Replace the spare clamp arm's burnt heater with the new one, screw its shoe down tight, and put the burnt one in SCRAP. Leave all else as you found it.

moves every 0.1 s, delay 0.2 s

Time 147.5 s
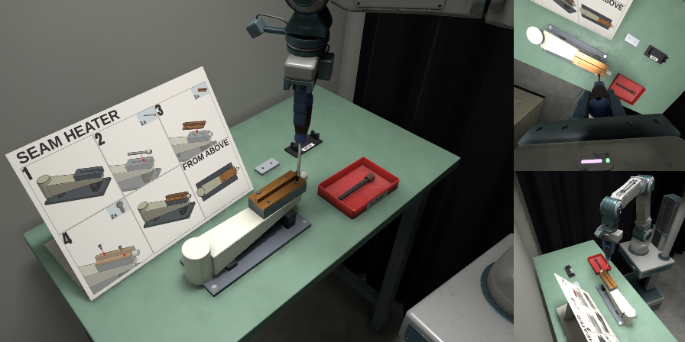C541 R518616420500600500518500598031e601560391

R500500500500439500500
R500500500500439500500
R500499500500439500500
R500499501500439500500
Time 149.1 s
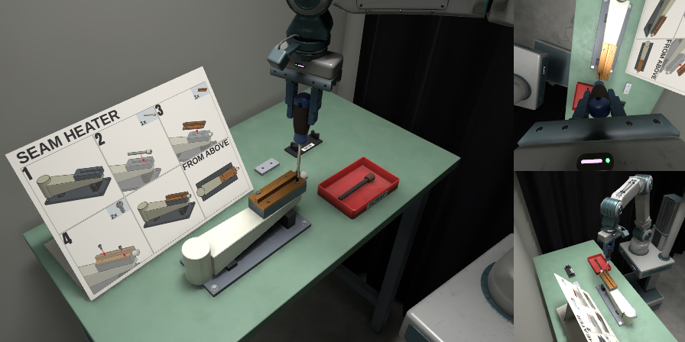C541 R518617420499600500420499560031e603560393

R500504500499562500500
R500504500499563500500
R500504500499563500500
R499504500499562500500
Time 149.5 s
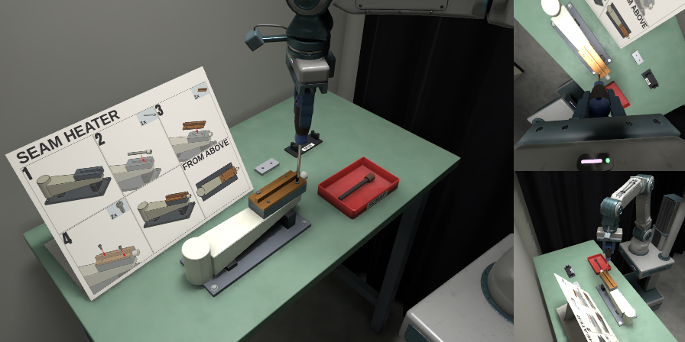C541 R519617420499600500497500600031e602559391

R499504499499562500500
R499504499499562500500
R499504500499562500500
R499504500499562500500
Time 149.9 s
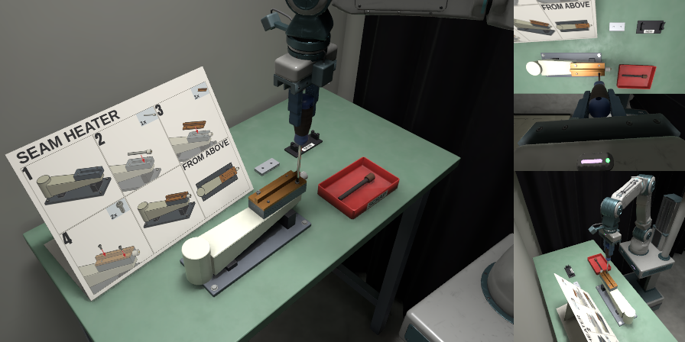C541 R519617420499600500576500564031e601559390

R500504499500562500500
R500504499500562500500
R500504500500562500500
R499504501499563500500
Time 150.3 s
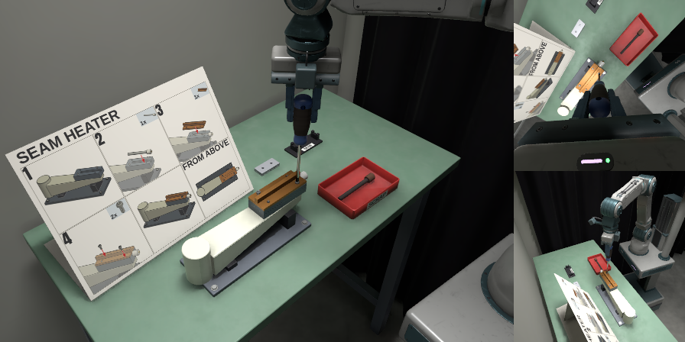C541 R519617419500600501598501481031e601560389

R500504501499563500500
R500503500500558500500
R500503500500537500500
R500503500500515500500
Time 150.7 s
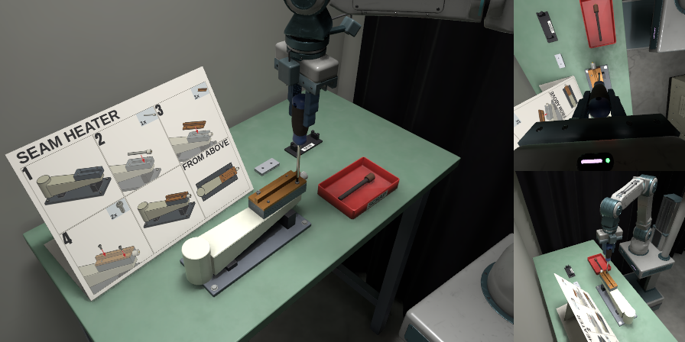C541 R518617420500600500547500412031e600560388

hold
hold
R500500500500513500500
R500497500500520500500
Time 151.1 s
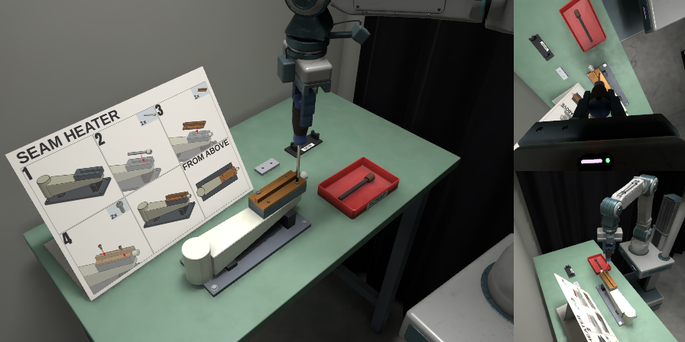C541 R518617419500600500526501404031e600559387

R500496500500494500500
R500497500500460500500
R500499500500442500500
R500500500500439500500
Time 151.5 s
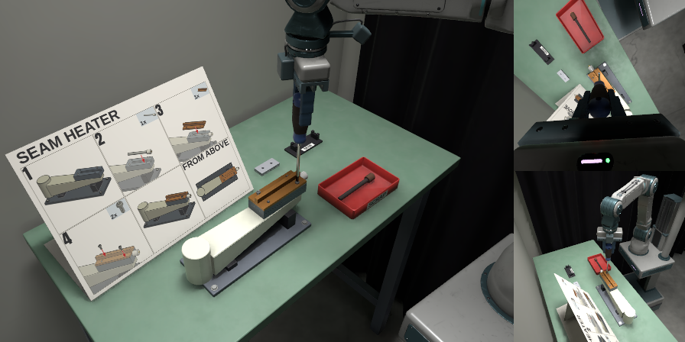C541 R518616419500600500528500404031e600559387

R501499500500439500500
R501500500500440500500
R500500500500439500500
R500500500500439500500
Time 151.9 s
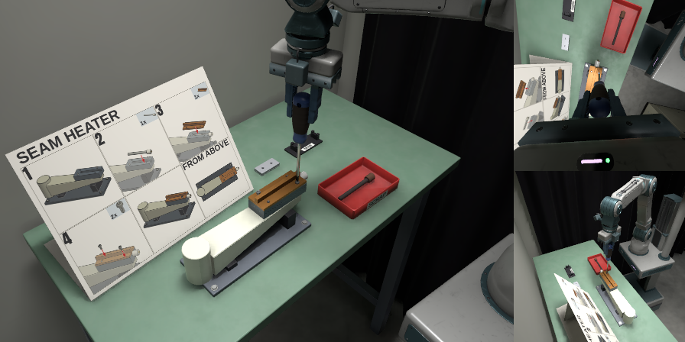C541 R519616420499600500592501461031e600559388

R500500500500439500500
R501500500500439500500
R501499500500439500500
R500499500500439500500
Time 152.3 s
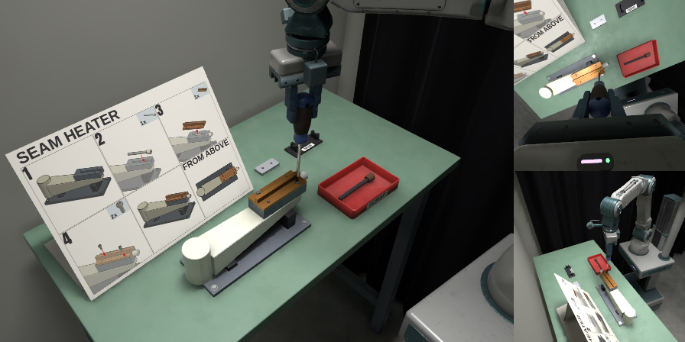C541 R519617420499600500588501547031e601560389

R500500500500439500500
R500500501501439500500
R500500501500439500500
R500500500500439500500
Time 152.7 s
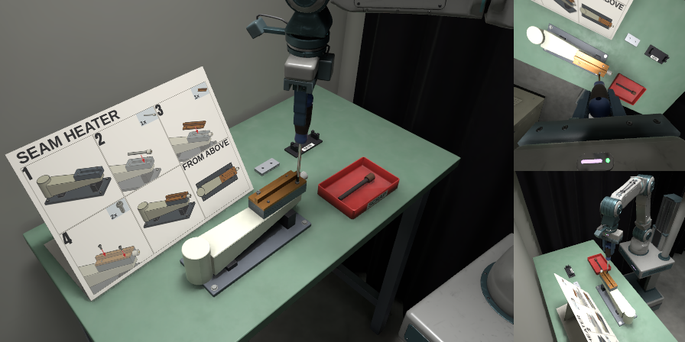C541 R518617420500600499518501598031e601560391

R500500500500439500500
R500499500500439500500
R500499500500439500500
R500500501500439500500
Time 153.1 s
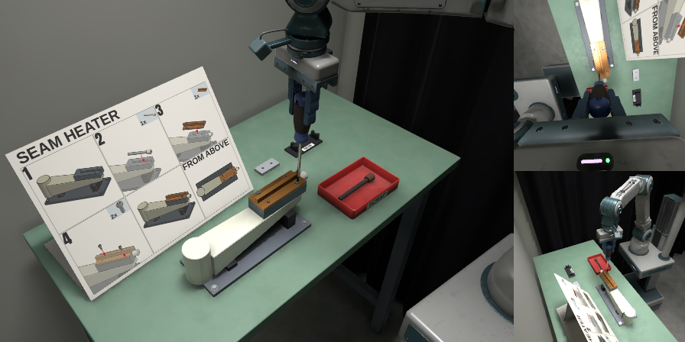C541 R518616420500600500435501576031e602560392

R500500500500439501500
R500501500500441501500
R500503500500452500500
R500506500500469500500
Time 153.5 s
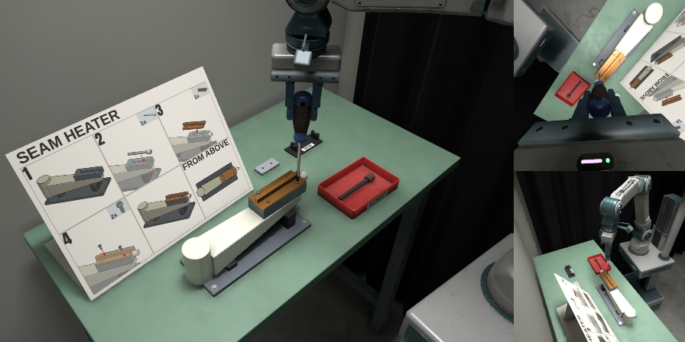C541 R518616420500600500400500497031e602560394

R500505500500505500500
R500505500500540500500
R500504500499558500500
R500504500499562500500
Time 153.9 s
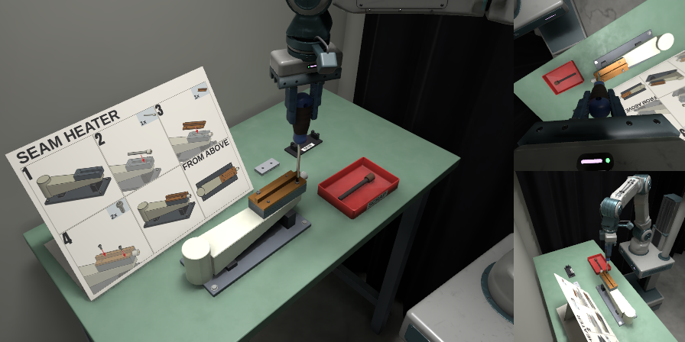C541 R518617420500600500403500477031e603560395

R500504500499562500500
R500504500499562499500
R500504500499562499500
R500504500499562500500
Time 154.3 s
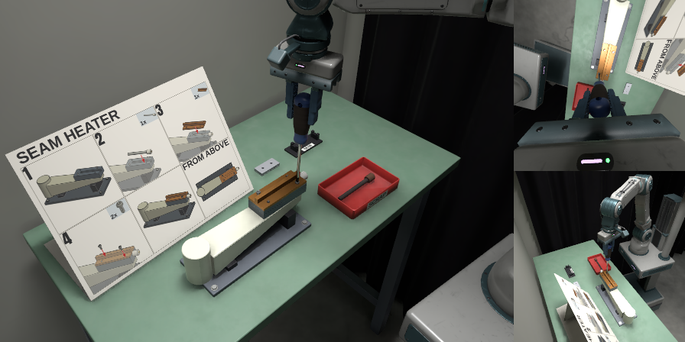C541 R518617420499600500420500560031e603560393

R500504500500563500500
R500504499500563500500
R500504500499563500500
R500504500499563500500
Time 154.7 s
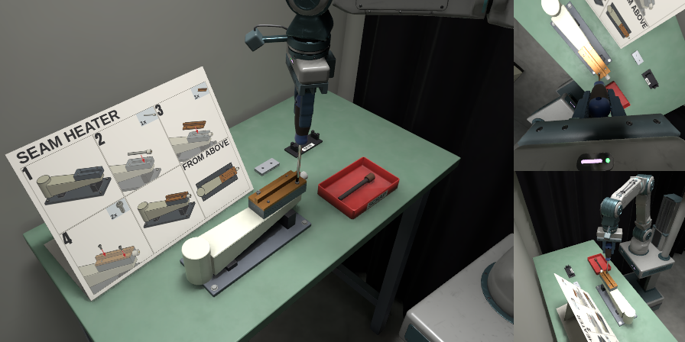C541 R519617420499600500497500600031e602560391

R499504500499563500500
R499504499499561500500
R500504500499547500500
R500504500499533500500
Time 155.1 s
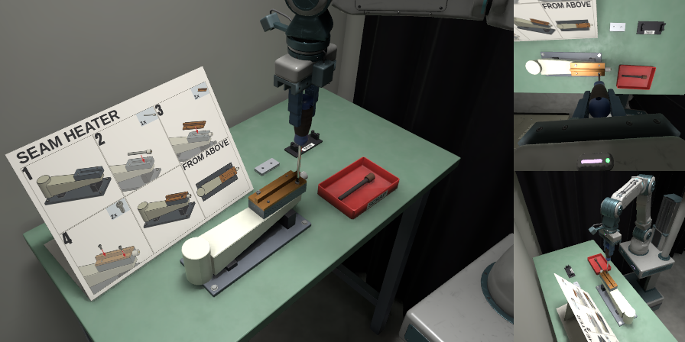C541 R519617420499600500575500566031e601559390

R500500500500498500500
hold
hold
R500500500
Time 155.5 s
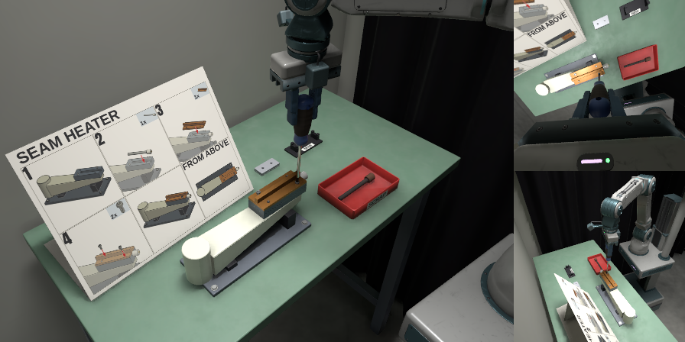C541 R519617420499600501588500548031e601559389

hold
hold
R500498500500495500500
R500495500500489500500
R499490500500476500500
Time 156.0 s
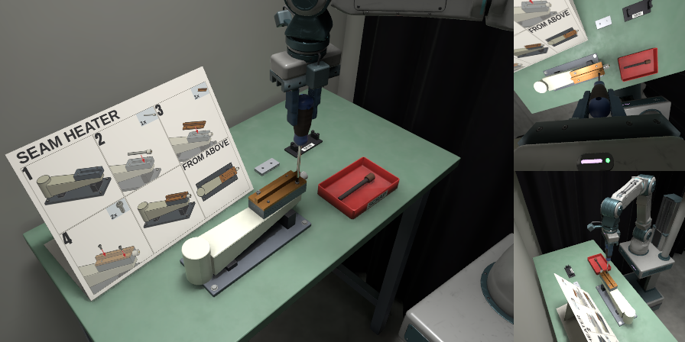C541 R519617420500600501587500549031e601559389

R498487499500464500500
R495488499500456500500
R493492497500452499500
R491496496500450499500
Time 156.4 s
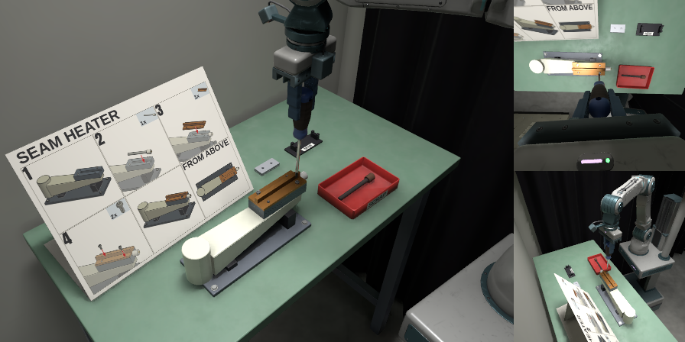C541 R518613420499600500561500579031e601560390

R490498495500449500500
R489498494500449500500
R489498495500449500500
R488499495500449500500
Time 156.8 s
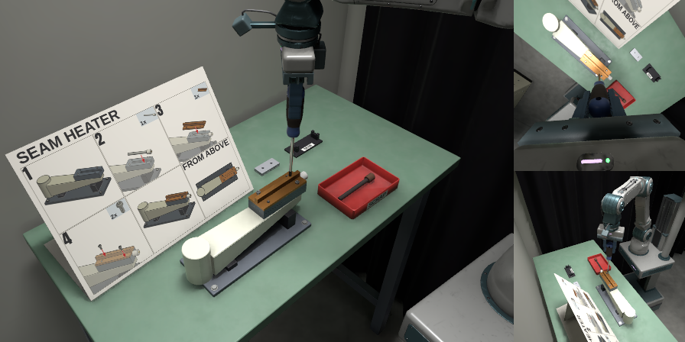C541 R514611418500600500491500600031e598561392

R488499495500448500500
R488500494500448500500
R489500495500449500500
R490500495500450500500
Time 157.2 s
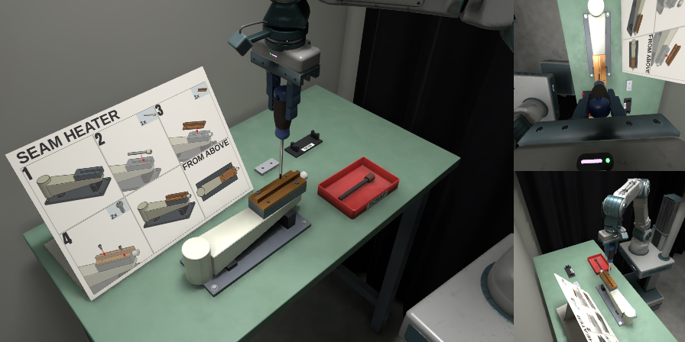C541 R508611416500600500425500566031e594563395

R489500495500450500500
R488501495500450500500
R489502496500451500500
R491502496500452500500
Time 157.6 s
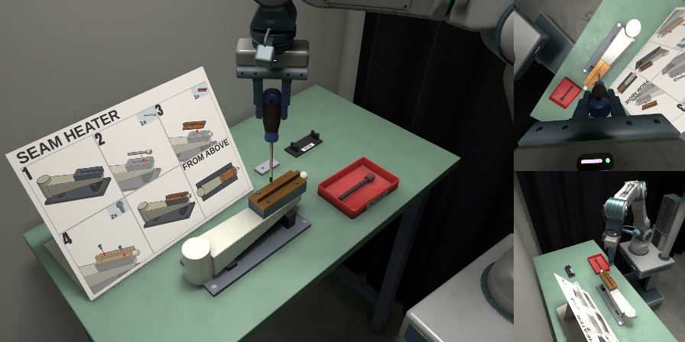C541 R503611413500600500400500499031e590565399

R492502496500454500500
R495503498500464500500
R498503499500477500500
R500502500500488500500
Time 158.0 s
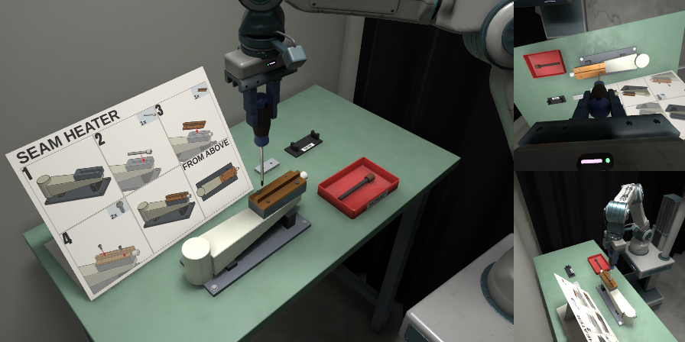C541 R500612411500600501423501436031e587568402

hold
hold
hold
hold
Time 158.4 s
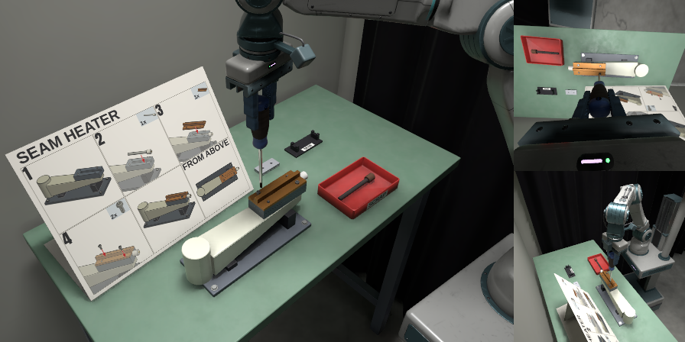C541 R499613411500600501434501425031e586569403

R497504501
R495507502
R496508502
R499506501
R501505500
R500505500500504500500
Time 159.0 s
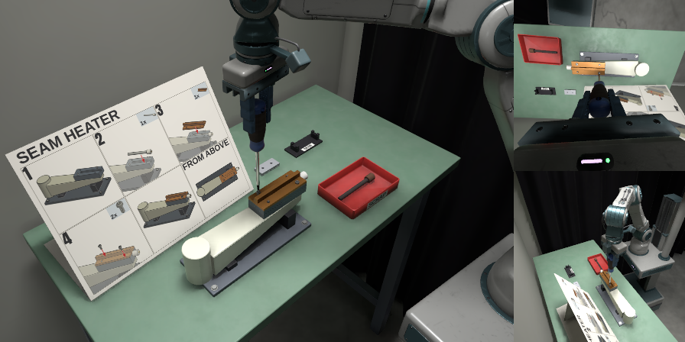C541 R498615412501600501434501425031e585570404

R500504500500524500500
R500504500500546500500
R501504500500557500500
R501504501500560500500
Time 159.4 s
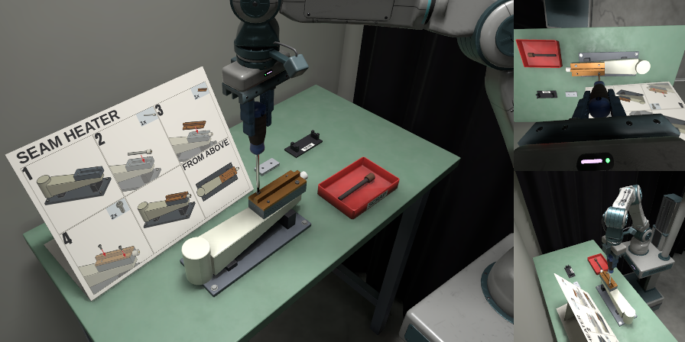C541 R498617412500600500424500435031e585569404

R501504500500560499500
R500504500499560499500
R500504500500560499500
R501504500500561499500
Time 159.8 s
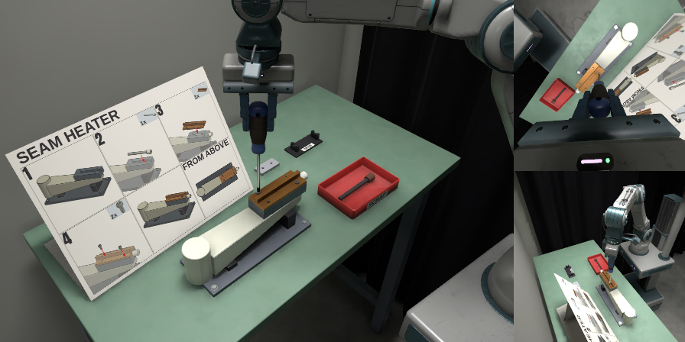C541 R498617412500600500401500513031e585568400

R501504499499561499500
R500504499499560500500
R500504499499560499500
R500504499499560499500
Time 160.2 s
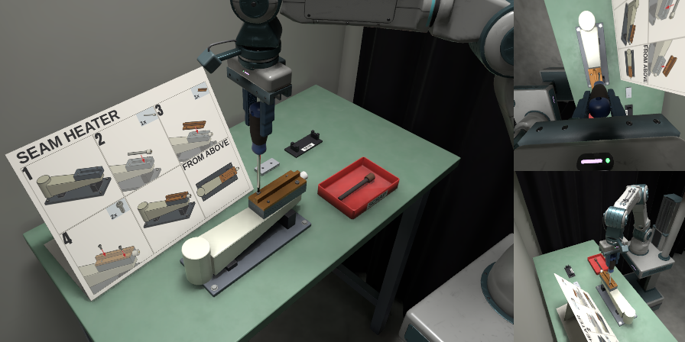C541 R499617412499600500447500585031e585567396

R500504499499561499500
R500504499499561500500
R499503499499560500500
R499503499499560500500
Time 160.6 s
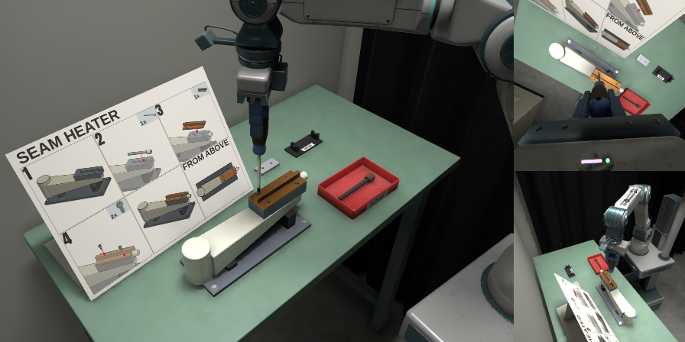C541 R499617412499600500531500595031e584567393

R499503499499560500500
R499503499500560500500
R499503499500560500500
R499503499499561500500
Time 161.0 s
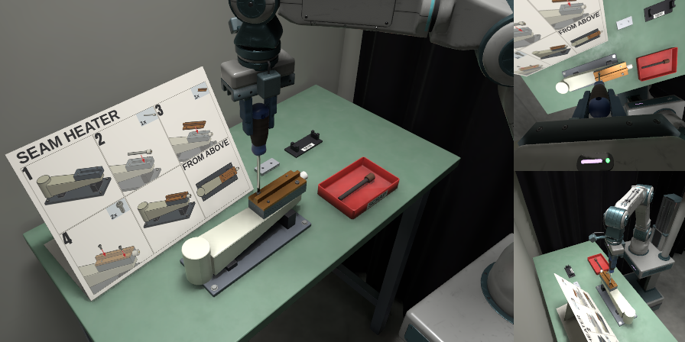C541 R499617412500600500593500537031e584567390

R499503500499561500500
R499503499500560500500
R499503499500560500500
R500503499500556500500
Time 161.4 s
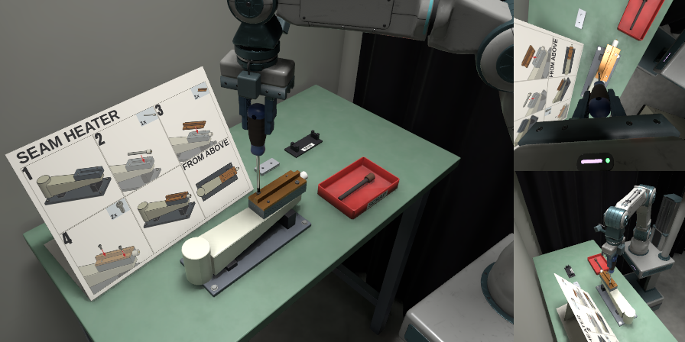C541 R499617412500600501588500452031e582567387

R500503500499536500500
R500503500499514500500
R500503499500503500500
hold
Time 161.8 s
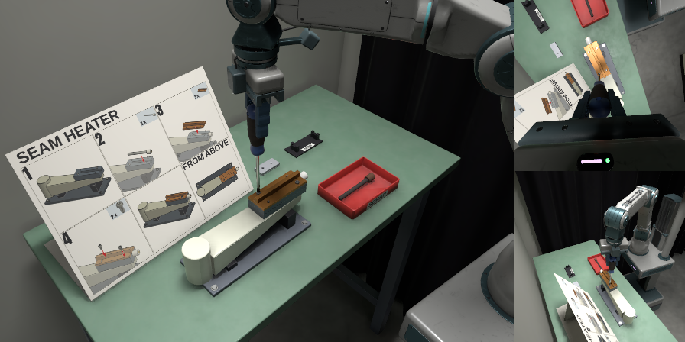C541 R498617411500600501534501406031e581567385

hold
R500500501499513500500
R500497501499519500500
R500496500500493500500
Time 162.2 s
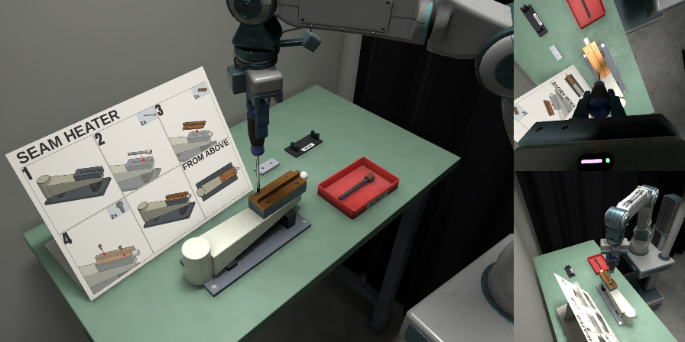C541 R498617411500600501531501405031e582567384

R501497499500460500500
R501499500500443500500
R500500500499439500500
R500500500499439500500
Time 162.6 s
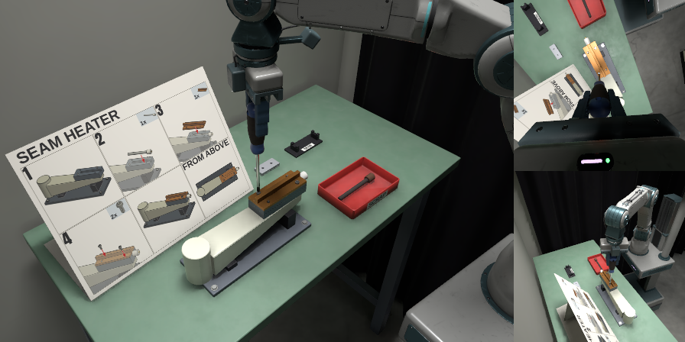C541 R498616411500600501543501410031e582567385

R500499500500439500500
R501499500500439500500
R501500500500439500500
R501500501500440500500
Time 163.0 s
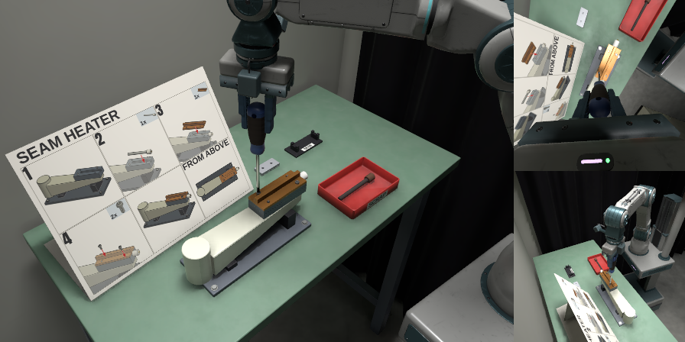C541 R499616411500600500597500477031e583567388

R501499501500440500500
R501499500500439500500
R500500501500439500500
R500500501500439499500
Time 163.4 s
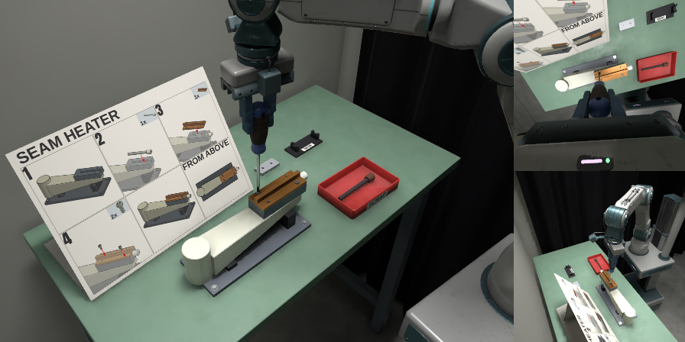C541 R499616412500600500580500561031e584567391

R500500501500439499500
R500500500500439500500
R500500500500439500500
R500500500500439500500
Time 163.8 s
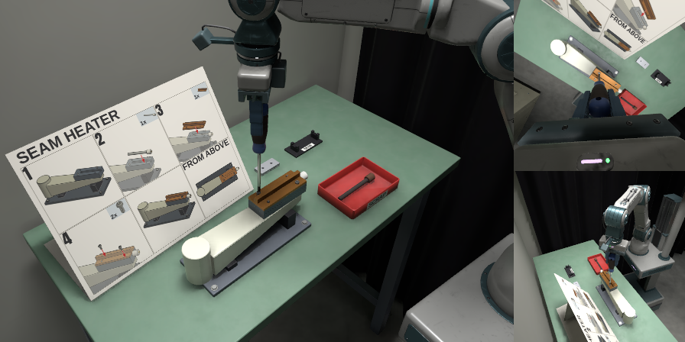C541 R499616412500600500502500600031e584567394

R500500500499439500500
R500499500499439500500
R500499500500439500500
R500500500500439500500
